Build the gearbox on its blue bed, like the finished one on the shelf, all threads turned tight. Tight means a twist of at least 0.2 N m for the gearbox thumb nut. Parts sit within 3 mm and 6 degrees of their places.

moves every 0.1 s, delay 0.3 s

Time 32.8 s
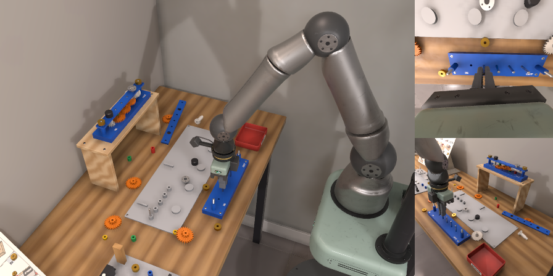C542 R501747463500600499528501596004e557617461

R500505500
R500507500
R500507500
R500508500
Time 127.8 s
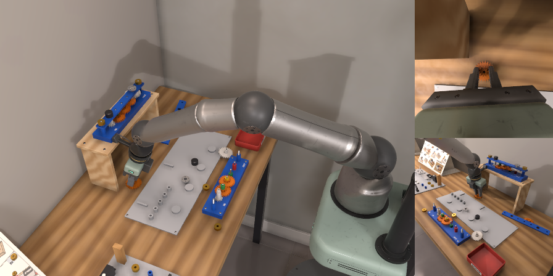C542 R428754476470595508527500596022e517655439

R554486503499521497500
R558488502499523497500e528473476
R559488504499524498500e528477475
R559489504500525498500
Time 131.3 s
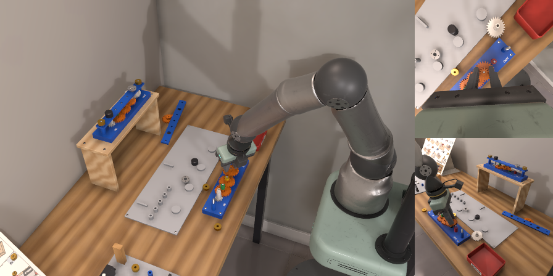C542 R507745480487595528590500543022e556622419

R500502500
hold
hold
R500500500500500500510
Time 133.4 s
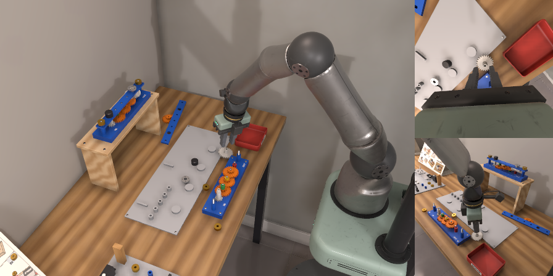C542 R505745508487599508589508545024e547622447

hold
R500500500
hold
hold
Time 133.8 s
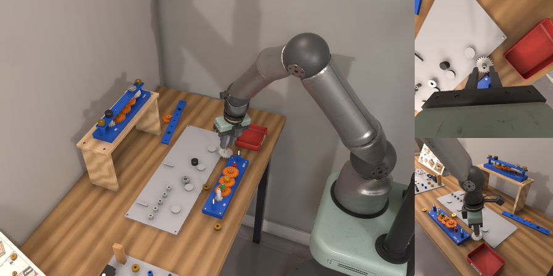C542 R505747508486599507589509545024e545624449

R500504501
R499508501499500501500
R499511501
R499511501
R499512500
R499511500
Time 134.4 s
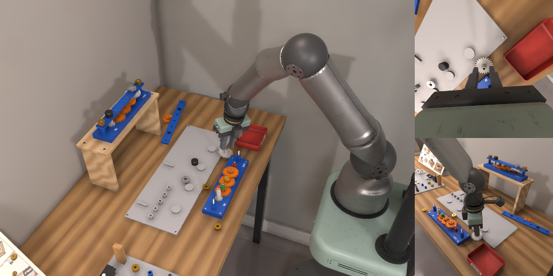C542 R505749508485599506589510545024e543625451

R500507500
hold
hold
R500500500500500500476
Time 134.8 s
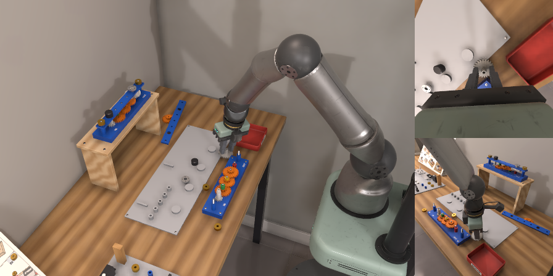C542 R505754508485599506589510545024e541627453

hold
hold
hold
hold
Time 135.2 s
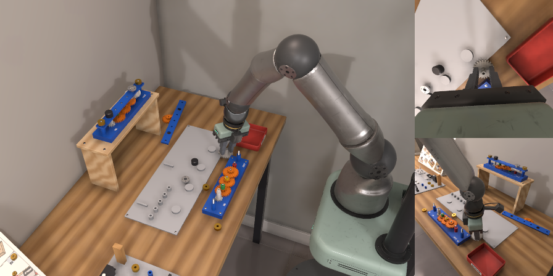C542 R505755508485599506589510545013e541627453

hold
R500496500
R500491500
R500481499
R500471497
R503463487499499498500
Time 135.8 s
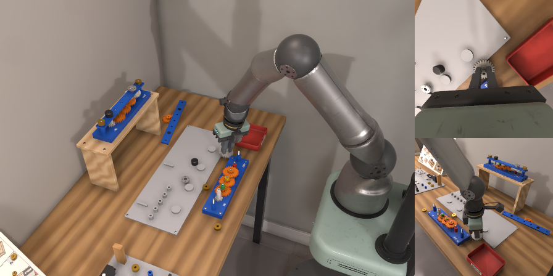C542 R505753508485599506589510545013e541627453

R507463476498497495500
R511477464497496492500
R512494458497496490500
R510509464497497492500e499502481
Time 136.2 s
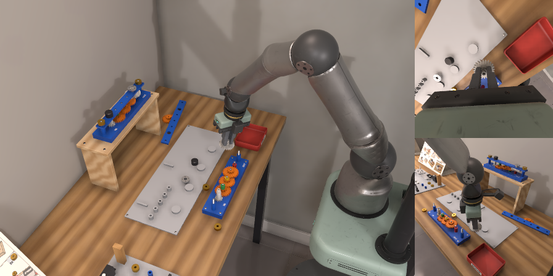C542 R506738502488599505588508546013e552619445

R507516476498498495500e491506489
R503514488499499497500
R501509496
hold
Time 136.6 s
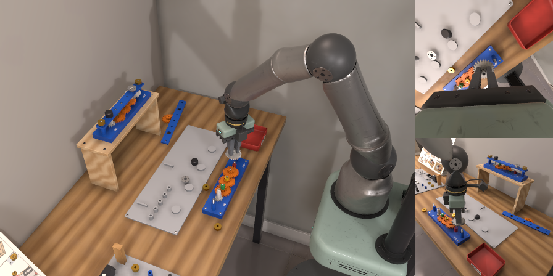C542 R510739488498600501587501550013e554618438

R500501500
hold
hold
hold
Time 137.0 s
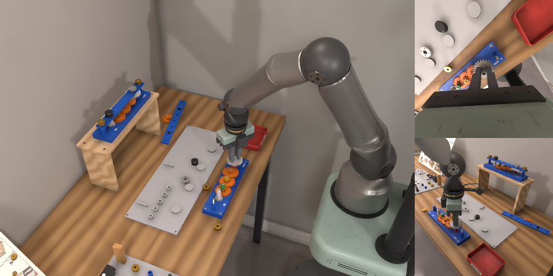C542 R511742486500600500586500550013e552620436

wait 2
R500500500500499500500
R500501500500498500500
R500502500501494500500
R500503500501489500500
R500503500500486499500
R500503500499485499500
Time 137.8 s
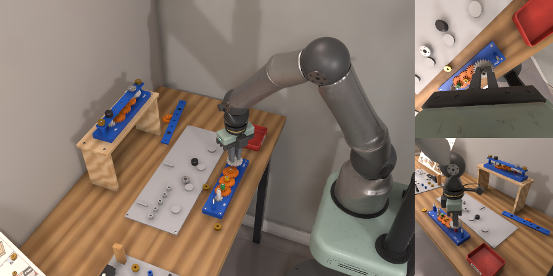C542 R511742486500600501585500553013e552620437

R500504500499488500500
R500504500
R500505500500499501500
R500505500
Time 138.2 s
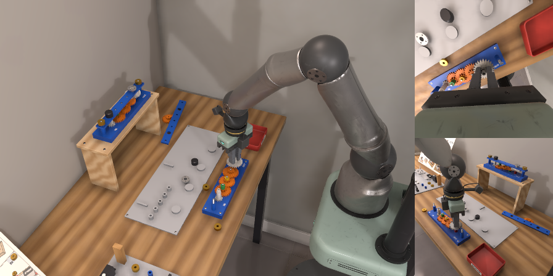C542 R511744486501600500571499571013e551620439

R500504500
hold
hold
hold
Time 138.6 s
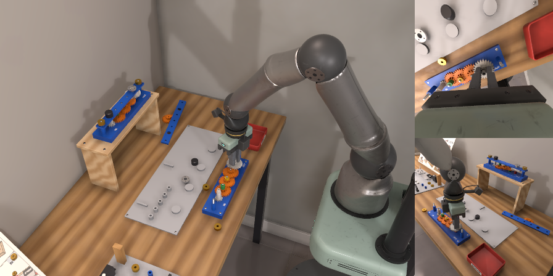C542 R511746486500600500570500571013e551620440

R500500500500500500510
hold
hold
hold
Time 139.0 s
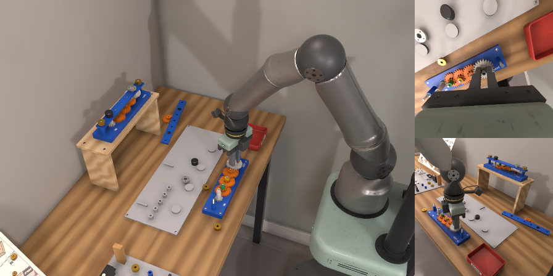C542 R511746486500600500570500571015e550620440

R500496500
R500489500
R498480505500502500500
R492472512500505501500
R483476525501509502500
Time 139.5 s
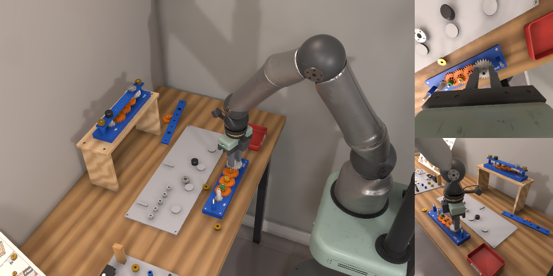C542 R511745486500600500570500571023e551620440

R474490540501515503500e475514507
R467502550500520504515
R466508553500521504500
R466509553501520505500
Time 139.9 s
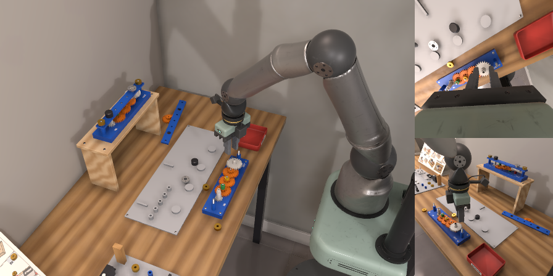C542 R507735492498600501576501565023e554618441

R465510552500520505500
R466510552500520505500
R465511553500520506500e472536531
R465510552499520506500e475538533
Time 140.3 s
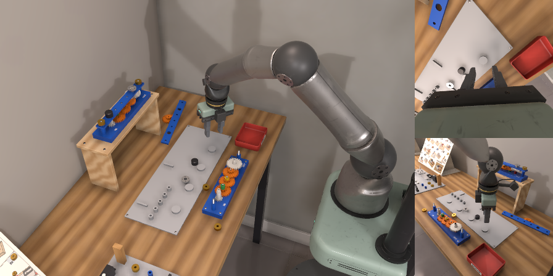C542 R492737515493600503592505539038e537630449

R466510552499520506500e480539536
R466511551499520506500e484541538
R467512548499519506500
R473513540499515505500
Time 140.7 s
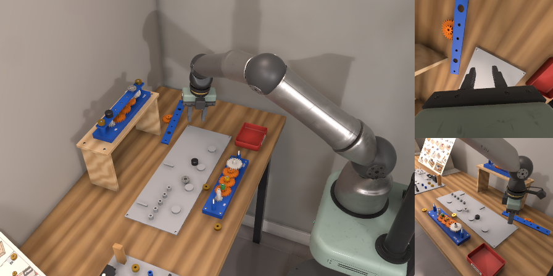C542 R477742538487599505599512510038e524646463

R482514526499510504500
R490511513499505503500
R496506505500502502500
hold
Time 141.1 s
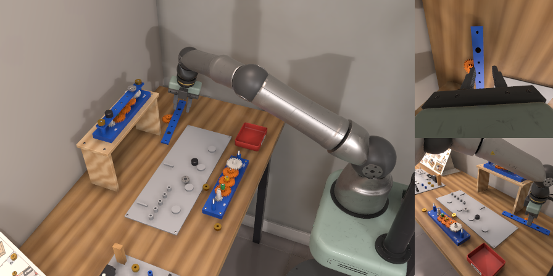C542 R464747559482598507597519482038e519664480

hold
hold
hold
hold
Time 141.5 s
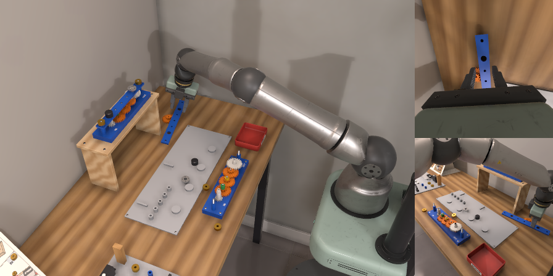C542 R461750563480598507595521477038e519668484

hold
R499504500499500497500
R498509500498500495500
R498514501
R500513501
R500508500
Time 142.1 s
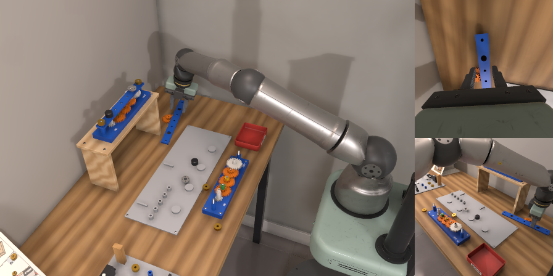C542 R460752562483598506596518477038e518671486

hold
hold
R500500500500500500462
hold
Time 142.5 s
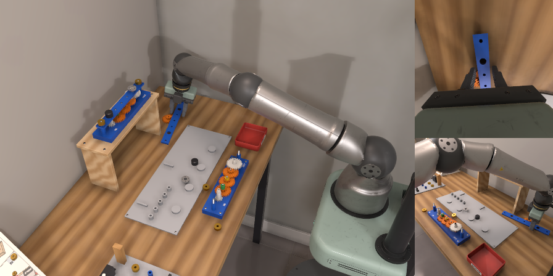C542 R460756563484599506596517477038e518674486

hold
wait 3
R500496500
R501492498
R508486487500501499500
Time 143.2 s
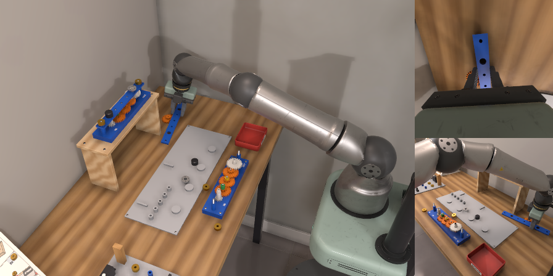C542 R460756563484599506596517477027e518674486

R516482475499501498500
R523483462499502498500e501464461
R528487453498503497500e503463454
R530489448498503496500
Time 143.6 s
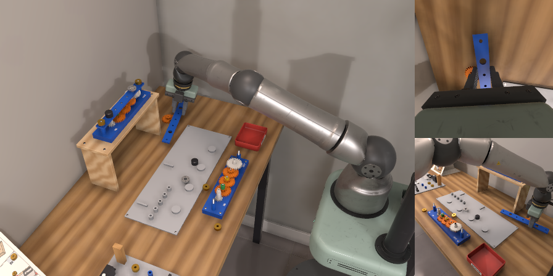C542 R463751559485599506596516476027e518669483

R531490449498503496500
R531490448498503497500
R531490448499503497500
R531490448498503496500e519474459
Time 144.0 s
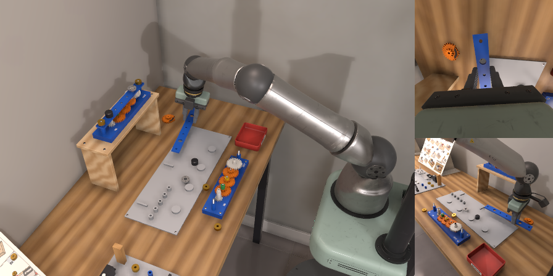C542 R477745535489599504595512471027e521649460

R531490449498503496500
R531490449499504496500
R531490448499504496500
R530491448498503496500
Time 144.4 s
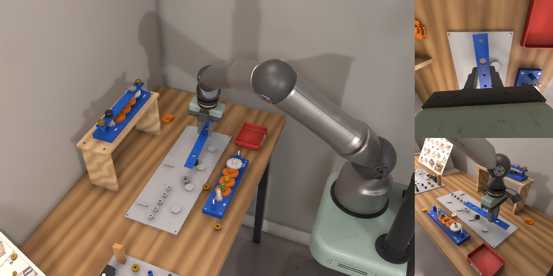C542 R490741512493600502594507467027e531636442

R529493451498503497500e532482469
R525500459499503497500
R518507469
R509508484
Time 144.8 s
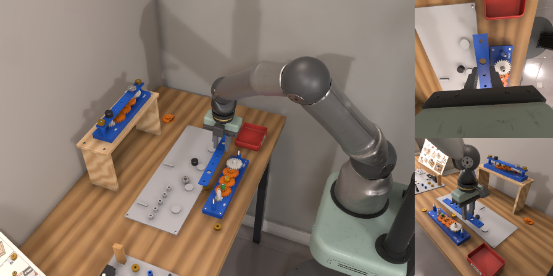C542 R503737490498600501593502462027e545626427

R503506495
R500504499499500499500
hold
hold
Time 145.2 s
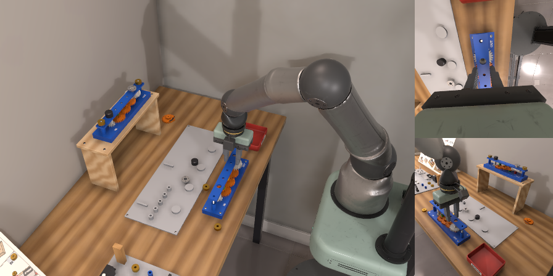C542 R508739481500600500592501461027e549624423

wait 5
R500499500
R500499500499500501500
R500499500498501501500
hold
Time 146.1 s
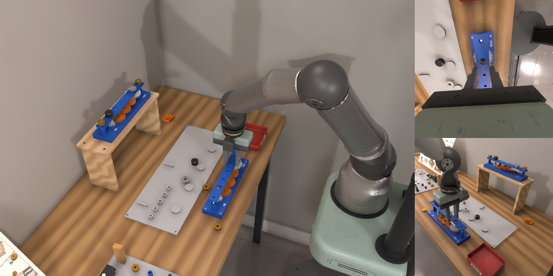C542 R508740481500600500592500461027e548625423

hold
hold
hold
hold
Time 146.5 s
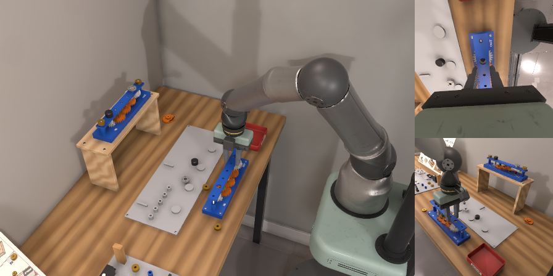C542 R508740481499600498592500460027e549624424

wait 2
R500501500
hold
R500502500
R500503500
R500503500
R500503499
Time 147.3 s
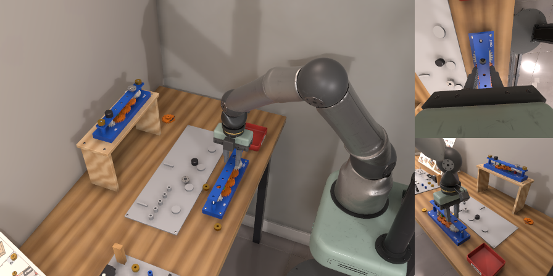C542 R508740481499600498592500460027e548624424

R500504500
R500505501
R501505501
R501505500
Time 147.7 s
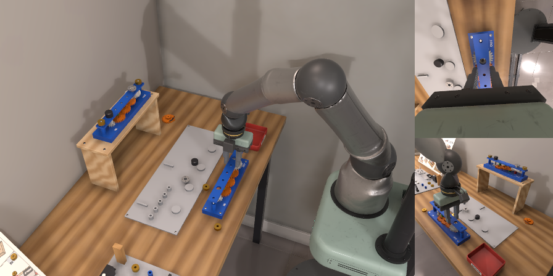C542 R508742481500600498592500460027e548625424

R500504500
R499502500
R499501499
R500501499
